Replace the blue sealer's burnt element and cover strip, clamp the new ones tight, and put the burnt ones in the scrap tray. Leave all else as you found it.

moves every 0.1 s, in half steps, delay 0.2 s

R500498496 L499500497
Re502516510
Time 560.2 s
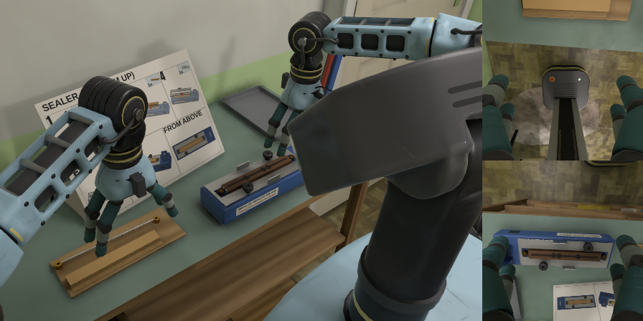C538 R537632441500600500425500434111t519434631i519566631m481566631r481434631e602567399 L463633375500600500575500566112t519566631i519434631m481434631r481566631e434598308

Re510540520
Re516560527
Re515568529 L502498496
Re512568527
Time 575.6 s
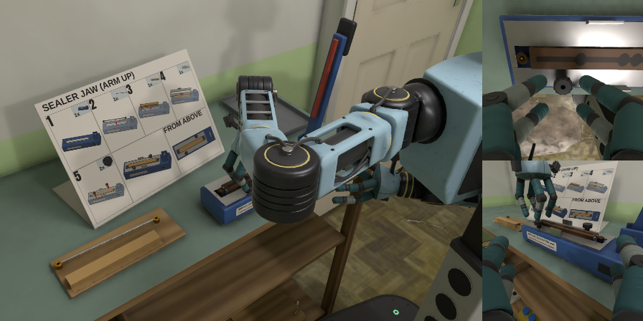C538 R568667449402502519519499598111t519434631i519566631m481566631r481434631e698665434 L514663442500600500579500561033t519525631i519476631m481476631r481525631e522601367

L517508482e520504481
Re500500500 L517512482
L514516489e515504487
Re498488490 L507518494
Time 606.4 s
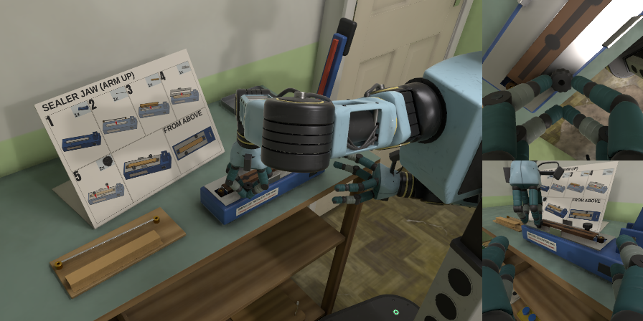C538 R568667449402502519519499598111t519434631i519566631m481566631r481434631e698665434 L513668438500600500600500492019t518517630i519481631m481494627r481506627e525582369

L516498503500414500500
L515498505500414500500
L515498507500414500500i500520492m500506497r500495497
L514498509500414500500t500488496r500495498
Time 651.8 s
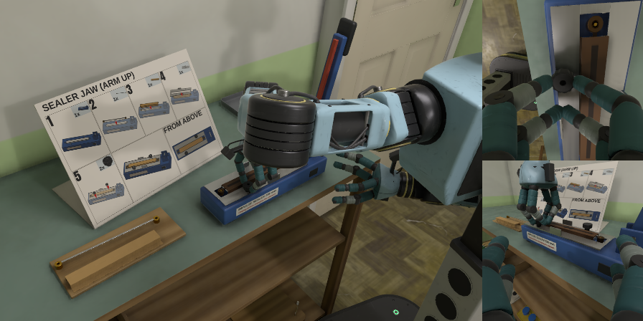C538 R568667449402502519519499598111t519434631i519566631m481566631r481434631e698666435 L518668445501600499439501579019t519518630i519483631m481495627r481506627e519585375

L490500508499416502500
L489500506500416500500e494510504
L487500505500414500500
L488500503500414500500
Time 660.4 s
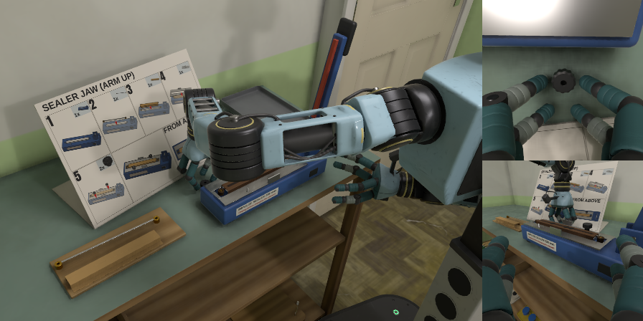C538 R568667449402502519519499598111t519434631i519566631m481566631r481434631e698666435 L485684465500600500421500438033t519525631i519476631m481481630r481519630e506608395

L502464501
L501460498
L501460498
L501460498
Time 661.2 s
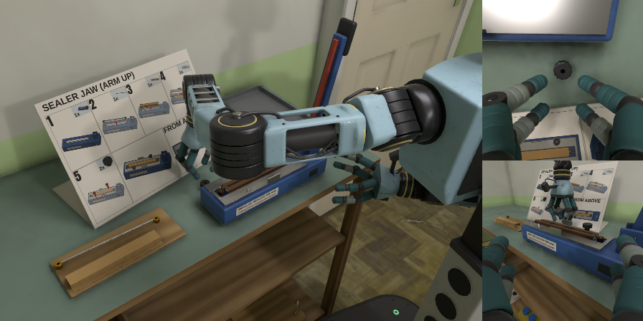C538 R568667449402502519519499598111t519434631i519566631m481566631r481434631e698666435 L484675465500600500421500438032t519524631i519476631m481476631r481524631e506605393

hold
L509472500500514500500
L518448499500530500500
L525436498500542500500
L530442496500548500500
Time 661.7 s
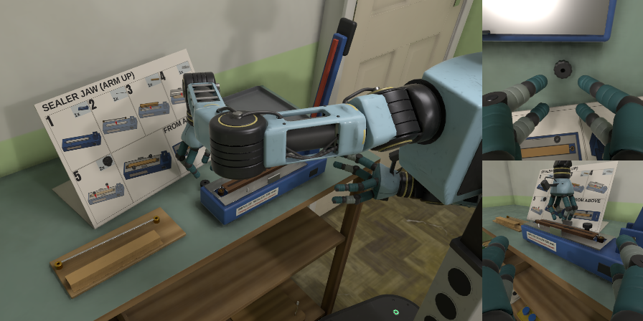C538 R568667449402502519519499598111t519434631i519566631m481566631r481434631e698666435 L485674465500600500420500440032t519524631i519476631m481476631r481524631e506604393

L529458498500554500500
L530474501500562500500
L528484502500568500500
L527488504500572500500
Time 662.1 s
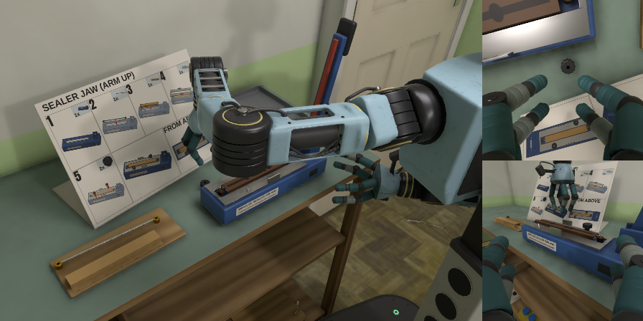C538 R568667449402502519519499598111t519434631i519566631m481566631r481434631e698666435 L489664465499600500407500463032t519524631i519476631m481476631r481524631e507601391

L529488505498576499500
L531490505498578499500
L532492506500580500500
L531492505501582498500
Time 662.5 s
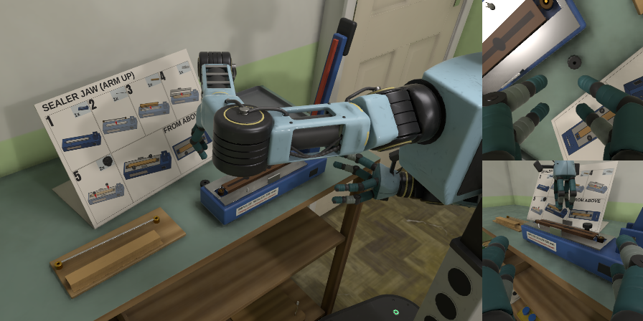C538 R568667449402502519519499598111t519434631i519566631m481566631r481434631e698666435 L493662465499600500400499504032t519524631i519476631m481476631r481524631e507600390

L531492505500584500500
L531494505500584500500
L531496505500586500500
L529496505500586500500
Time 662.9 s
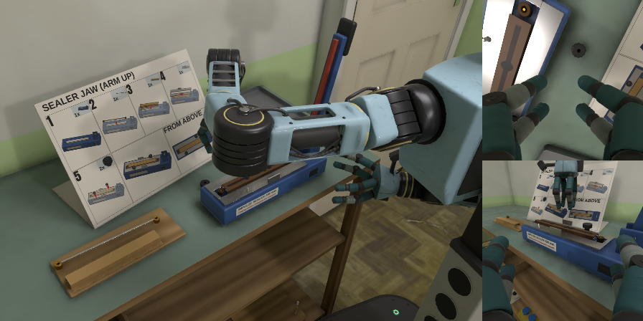C538 R568667449402502519519499598111t519434631i519566631m481566631r481434631e698666435 L498660466500600500414500550032t519524631i519476631m481476631r481524631e507601391

L529496505500588500500
L528498506500588500500
L530498507500590500500
L532498508500590500500
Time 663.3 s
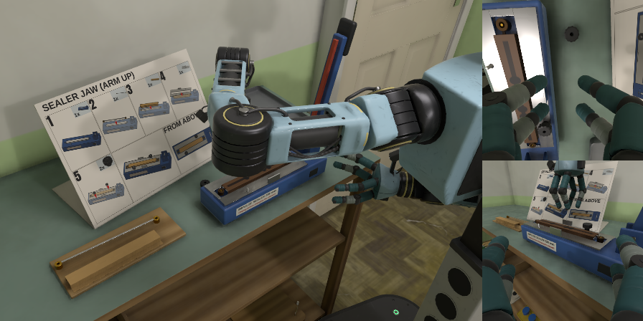C538 R568667449402502519519499598111t519434631i519566631m481566631r481434631e698666435 L503660467500600500449500586032t519524631i519476631m481476631r481524631e507601391

L532498508500590500500
L532500508500590500500
L532500508500590500500
L532500508500590500500
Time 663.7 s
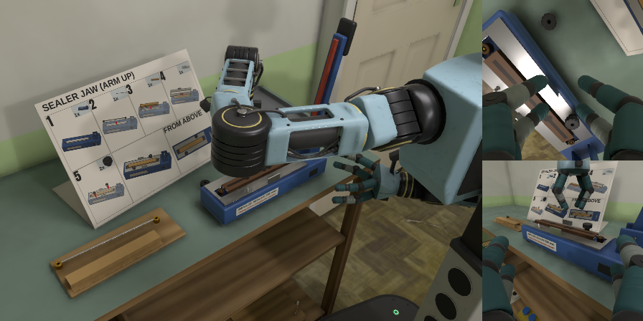C538 R568667449402502519519499598111t519434631i519566631m481566631r481434631e698666435 L508660468500600500500500600032t519524631i519476631m481476631r481524631e507602392

L532502508500590500500
L530502507500590500500
L525504507500590500500
L523502506500588500500
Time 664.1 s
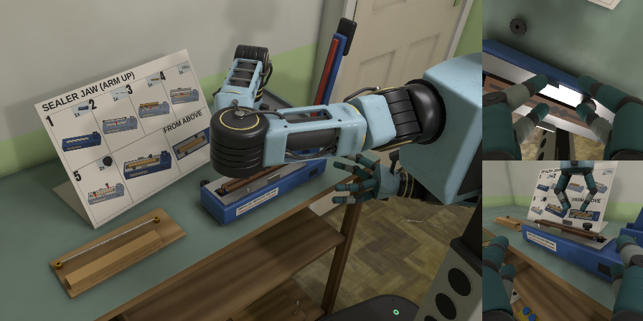C538 R568667449402502519519499598111t519434631i519566631m481566631r481434631e698666435 L513660470500600500551500586032t519524631i519476631m481476631r481524631e506604394

L520502505500586500500
L518502504500586500500
L516504503500584500500
L516504503500584500500
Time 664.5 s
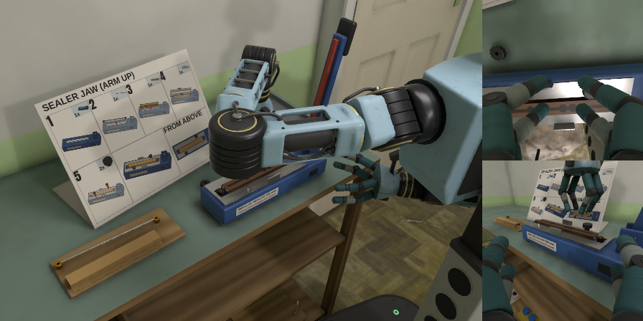C538 R568667449402502519519499598111t519434631i519566631m481566631r481434631e698666435 L517661471500600500587500549032t519524631i519476631m481476631r481524631e506606396

L514504502500582500500
L514504502500580500500
L514504502498578499500
L514506502498576499500
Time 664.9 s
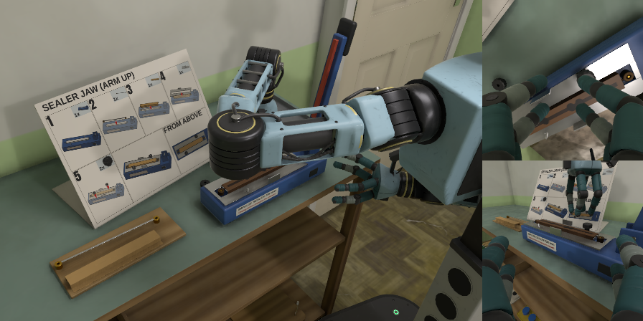C538 R568667449402502519519499598111t519434631i519566631m481566631r481434631e698666435 L519662471500600500600500501032t519524631i519476631m481476631r481524631e505607397

L513506501500574500500
L511506501500572500500
L509506500500568500500
L510506498500566500500
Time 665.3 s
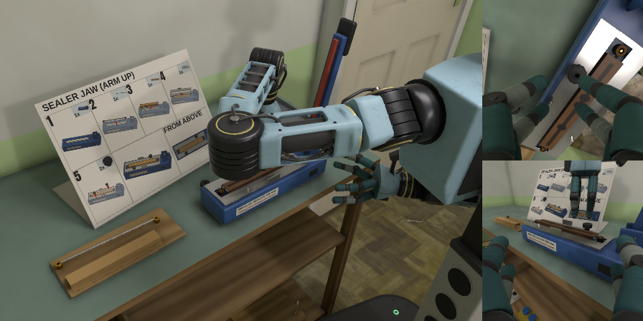C538 R568667449402502519519499598111t519434631i519566631m481566631r481434631e698666435 L521663472500600500590500457032t519524631i519476631m481476631r481524631e505609398

L510506498500562500500
L507504499500558500500
L505502498500540500500
L504500500
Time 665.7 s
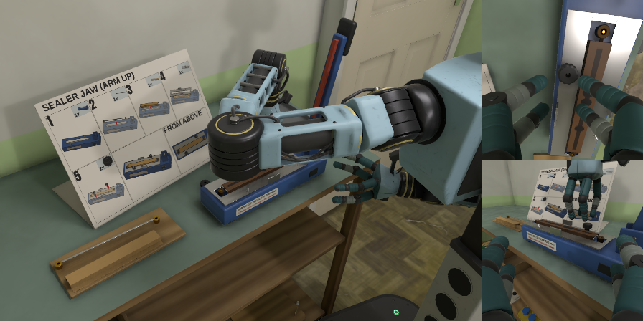C538 R568667449402502519519499598111t519434631i519566631m481566631r481434631e698666435 L522664472500600500566500425032t519524631i519476631m481476631r481524631e505609398

hold
hold
hold
L503506499
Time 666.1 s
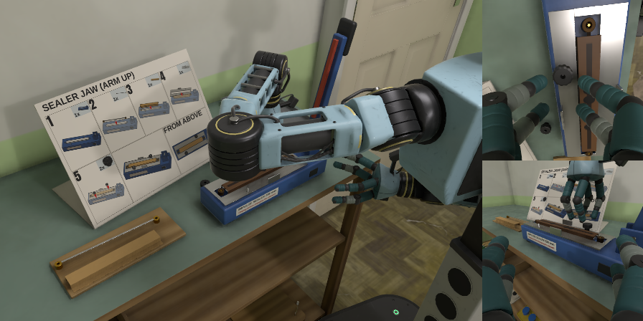C538 R568667449402502519519499598111t519434631i519566631m481566631r481434631e698666435 L523664472500600500552500415032t519524631i519476631m481476631r481524631e505609398

L501514498
L501522498
L501522498
L501516498
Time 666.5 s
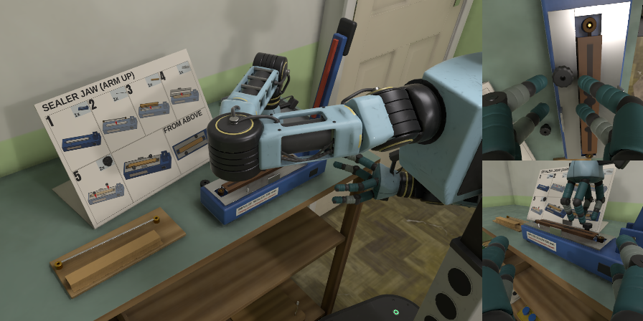C538 R568667449402502519519499598111t519434631i519566631m481566631r481434631e698666435 L523666472500600500552500415032t519524631i519476631m481476631r481524631e505609398

hold
hold
L503498499
hold
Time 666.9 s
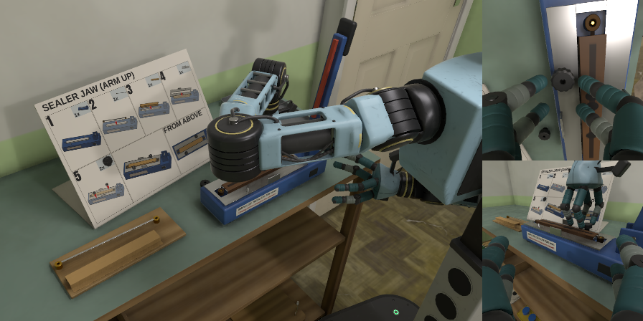C538 R568667449402502519519499598111t519434631i519566631m481566631r481434631e698666435 L523669471500600500552500415032t519524631i519476631m481476631r481524631e505610398

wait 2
Lt500496500i500505500m500505500r500495500
hold
Lm500505500r500495500
Lt500496500i500504500m500505500r500495500
Li500499500
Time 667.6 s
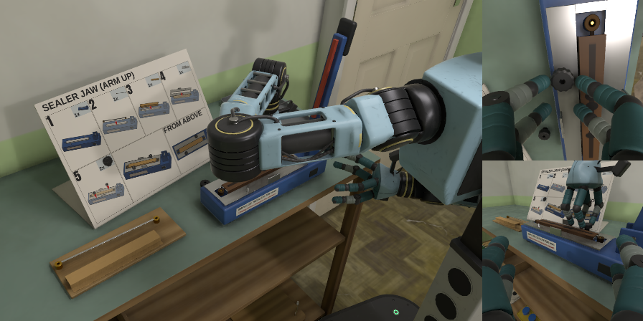C538 R568667449402502519519499598111t519434631i519566631m481566631r481434631e698666435 L523669471500600500552500415025t519520631i519479631m481480631r481520631e505609397

Lt500500501i500501500m500501500r500499500
Lt500495499i500511497m500509497r500491497
Lt500489495i500521492m500517492r500483492
L503500499500498500500t500485493i500525489m500522489r500478489
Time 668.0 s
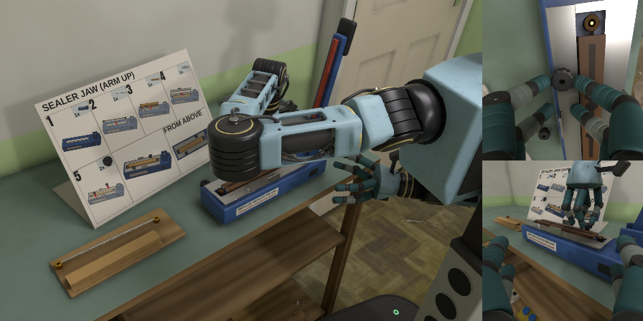C538 R568667449402502519519499598111t519434631i519566631m481566631r481434631e698666435 L523668471500600500552500415024t519519631i519479631m481484631r481517631e505609397

L503500497500486500500t500486494m500516492r500485492
L506498496500470500500t500485494i500525489m500513494r500488494
L507498494500458500500
L508498493500452500500t500490497i500518493m500506498r500494498
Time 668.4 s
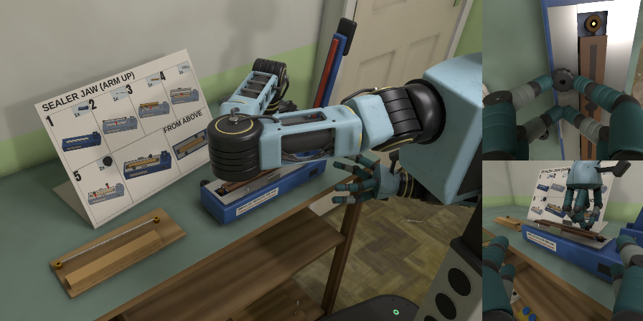C538 R568667450402502519519499598111t519434631i519566631m481566631r481434631e698666435 L523669471500600500556500417019t518517630i519482631m481495626r481506626e505609397

L510498492500440500500t500494499i500512497m500500501r500500501
L512498492500428500500
L514500493500420500500i500512496m500501500
L514500493500416500500t500492497i500515494m500503498r500496498
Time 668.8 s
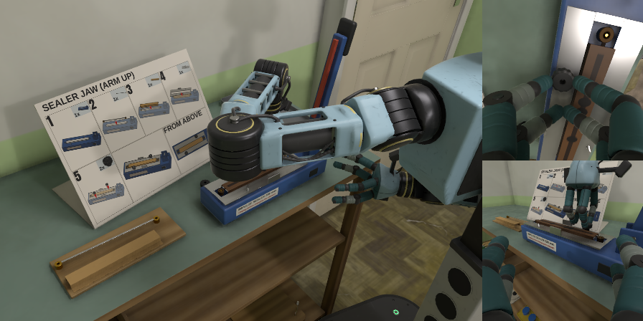C538 R568667450402502519519499598111t519434631i519566631m481566631r481434631e698666435 L524669470500600500578500438020t518518631i519481631m481494628r481507628e505608397

L515500496500414500500t501491497i500516494m500504498
L515500496500414500500m500505498r500495498
L516500499500416500500t501490496i500517493m500506497r500494497
L515500500500416500500t500488496i500519493m500507497r500492497
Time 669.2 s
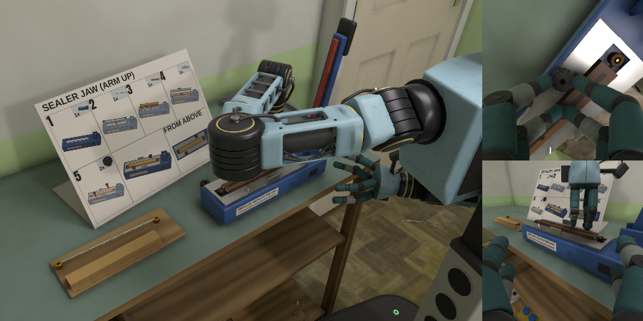C538 R568667449402502519519499598111t519434631i519566631m481566631r481434631e698666435 L526669469500600500598500482020t518518631i519482631m481494628r481507628e506608396

L516500503500414500500i500519492m500508496r500492496
L515498505500414500500i500520492r500491496
L515500505500414500500
L515500507500416500500e497506512
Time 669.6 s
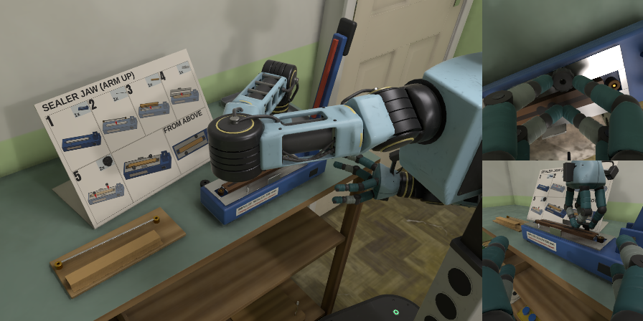C538 R568667449402502519519499598111t519434631i519566631m481566631r481434631e698666435 L528669469500600500595500532019t519518630i519482631m481494628r481506627e505609397

L514500509500416500500
L513500510500414500500i500519493m500507496r500493497
L511500510500414500500
L510498511500414500500t500489496i500518493m500506497r500494497
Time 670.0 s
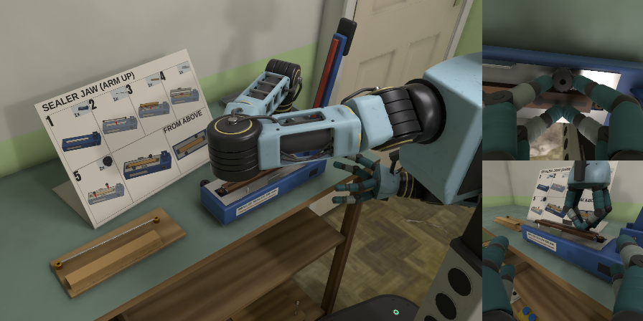C538 R568667449402502519519499598111t519434631i519566631m481566631r481434631e698666435 L530669471500600500568500573019t518518630i519482631m481494628r481506627e505610399

L508498512500416500500
L505500513500414500500
L503500512500414500500
L500500513500414500500
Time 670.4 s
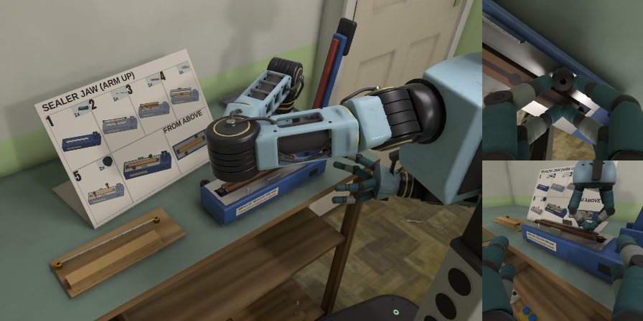C538 R568667450402502519519499598111t519434631i519566631m481566631r481434631e698666435 L532669473500600500524500597019t518518630i519482631m481494628r481506628e505613401

L500500513500416500500
L499500513500416500500
L497498512500414500500
L495498511500414500500
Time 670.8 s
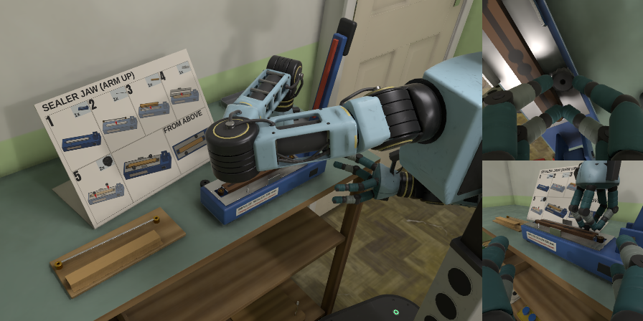C538 R568667450402502519519499598111t519434631i519566631m481566631r481434631e698665435 L532669475500600500474500597019t518518630i519482631m481494628r481506628e505615404

L493498510500414500500
L493498510500416500500
L491498509502416501500
L490498507502416501500
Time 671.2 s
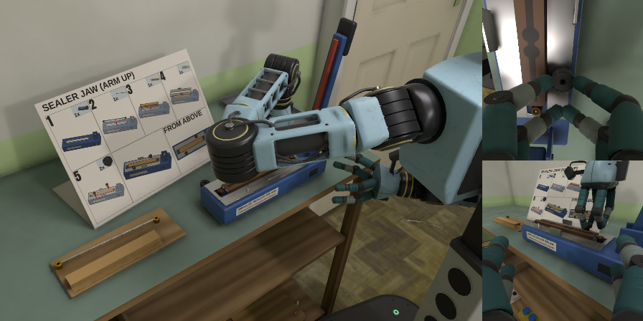C538 R568667450402502519519499598111t519434631i519566631m481566631r481434631e698666435 L530669477500600500430500572019t518518630i519482631m481494628r481506628e505617406

L489498506500414500500
L488498503500414500500
L488498503500414500500
L488498501499416502500
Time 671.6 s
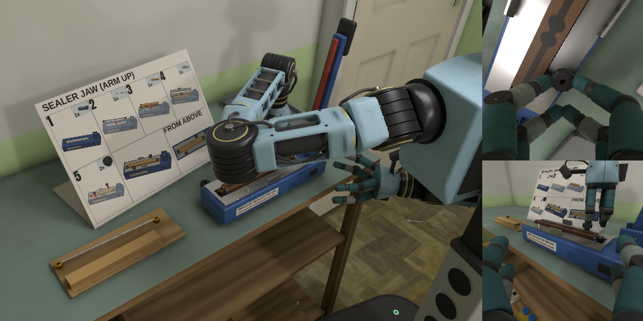C538 R568667449402502519519499598111t519434631i519566631m481566631r481434631e698666435 L528669479500600500404500529019t518518630i519482631m481494628r481506628e505618406

L489498499499416502500
L488498497500416500500e498488495
Re499502502 L489498495500414500500
L490498493500414500500
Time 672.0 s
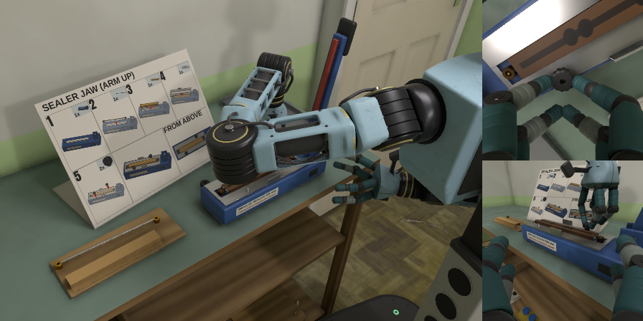C538 R568667449402502519519499598111t519434631i519566631m481566631r481434631e698666435 L526668479500600500402500480019t518518630i519482631m481494628r481506628e505618406

L491498491500414500500
L493500490500420500500
L497500492500444500500
hold
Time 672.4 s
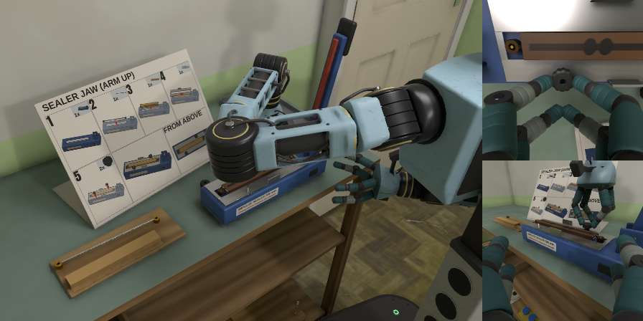C538 R568667450402502519519499598111t519434631i519566631m481566631r481434631e698666435 L524668478500600500424500435019t518518630i519482631m481494628r481506628e505615404

Lm500507496r500493496
hold
hold
Lt500491497i500514494m500506497r500495497
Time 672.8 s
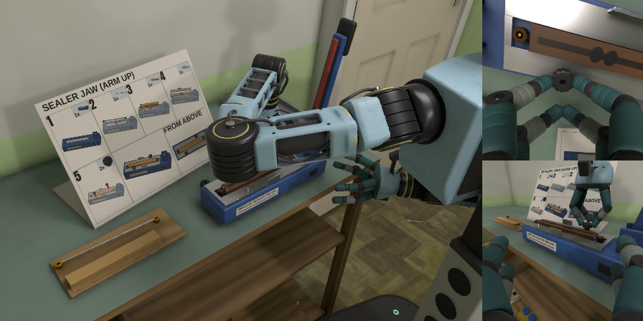C538 R568667450402502519519499598111t519434631i519566631m481566631r481434631e698666435 L523669477500600500437500422020t518518630i519482631m481494627r481507627e505615403

Lt500497499i500505498m500502499r500498499
Lt500501500i500499500m500499500r500501500
Lt500503500i500497500m500497500r500503500
Lt500505500i500495500m500495500r500505500
Lt500507500i500494500m500488502r500512502
L502498501t500505500i500496500m500487503r500513503
Lt500501500m500488503r500511503
L502498501500504500500r500507502
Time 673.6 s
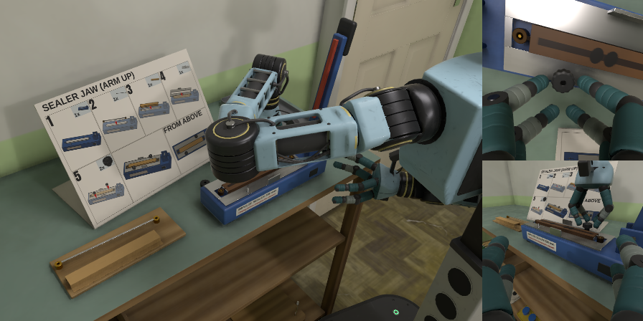C538 R568667449402502519519499598111t519434631i519566631m481566631r481434631e698666435 L523669477500600500437500422032t518524631i519476631m481486628r481514628e505615403

L505498503500534500500r500504501
L510498507500568500500m500498501
L515498509500594500500
L518498508500604500500m500499500
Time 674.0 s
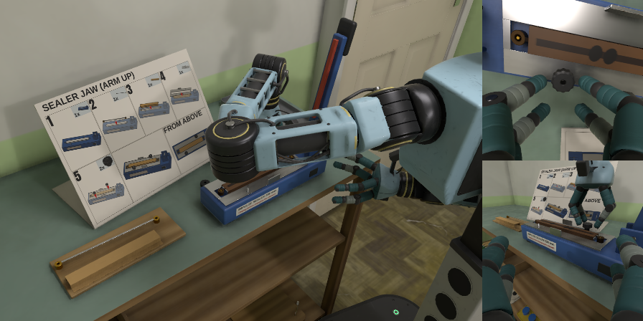C538 R568667449402502519519499598111t519434631i519566631m481566631r481434631e698666435 L524669477500600500430500429033t518524631i519475631m481477631r481523631e505615403

L519498507502606501500
L517498501502606501500
L518498499502606501500
L520500496500606500500
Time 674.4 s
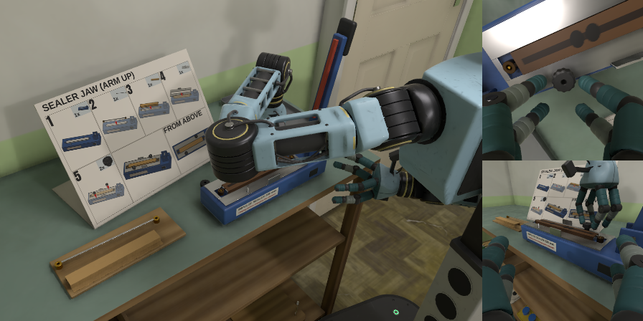C538 R568667450402502519519499598111t519434631i519566631m481566631r481434631e698666435 L526668479500600500402500481033t518524631i519475631m481476631r481523631e505617406

L519500493499608502500
L518500491499608502500
L516498490500608500500
L514498489500606500500
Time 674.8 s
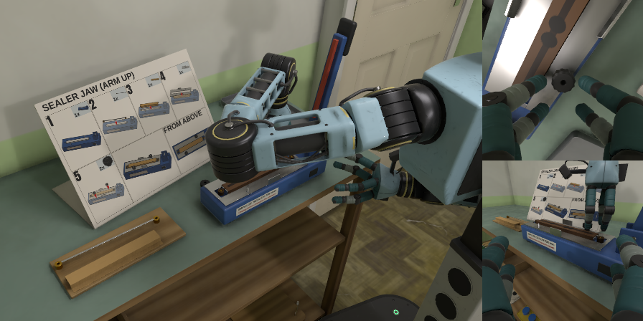C538 R568667450402502519519499598111t519434631i519566631m481566631r481434631e698666435 L529669478500600500410500543033t518524631i519475631m481476631r481523631e505617406

L512498488500606500500
L511498485500606500500
L508498484500606500500
L506498483500608500500
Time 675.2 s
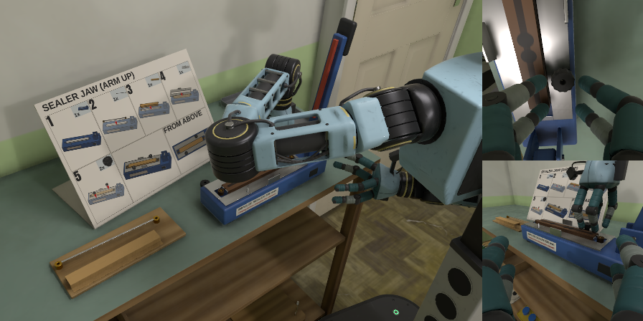C538 R568667449402502519519499598111t519434631i519566631m481566631r481434631e698666435 L531669476500600500453500588033t518524631i519475631m481476631r481523631e505616405

L504500482500608500500
L500500480500608500500
L498500481500606500500
L494498484500606500500
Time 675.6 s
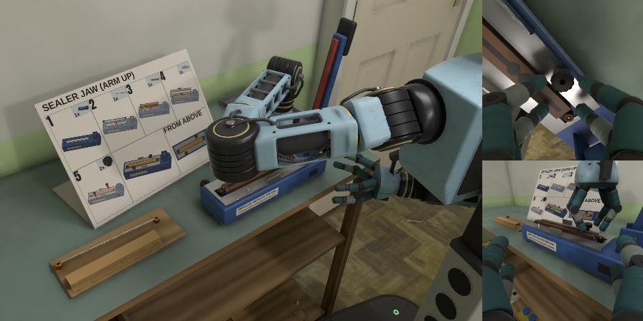C538 R568667449402502519519499598111t519434631i519566631m481566631r481434631e698666435 L532669473500600500514500599033t518524631i519475631m481476631r481523631e505614403

L492498488500606500500
L490498489500606500500
L490500489500608500500
L489500490500608500500
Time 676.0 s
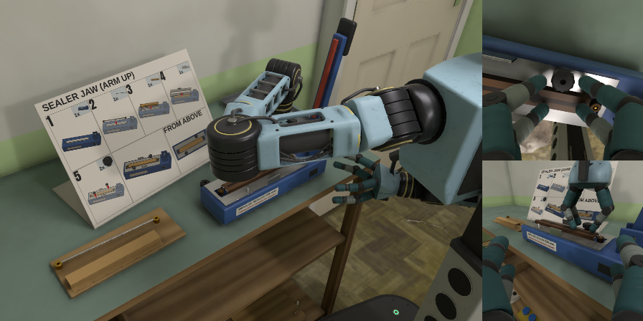C538 R568667449402502519519499598111t519434631i519566631m481566631r481434631e698666435 L530669471500600500575500566033t518524631i519475631m481476631r481523631e505610399

L487498494500608500500
L485498495500606500500
L485498500500606500500
L484498501500606500500
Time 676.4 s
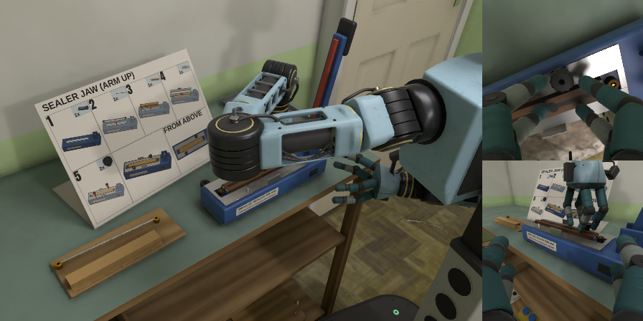C538 R568667449402502519519499598111t519434631i519566631m481566631r481434631e698666435 L528669469500600500599500516033t518524631i519475631m481476631r481523631e505609397

L485498504500608500500
L486498507500608500500
L489498510500608500500
L490498511500600500500
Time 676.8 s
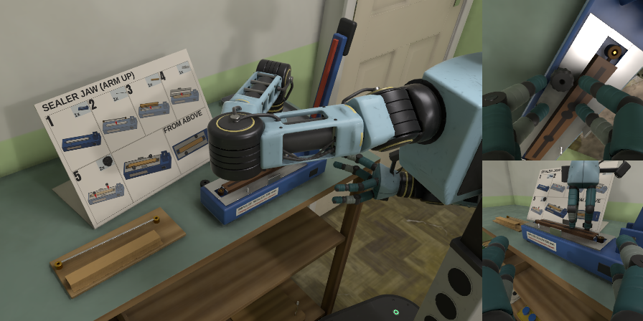C538 R568667449402502519519499598111t519434631i519566631m481566631r481434631e698666435 L525668470500600500589500455033t518524631i519475631m481476631r481523631e505608396

L495498511502572501500
L497498505
hold
hold
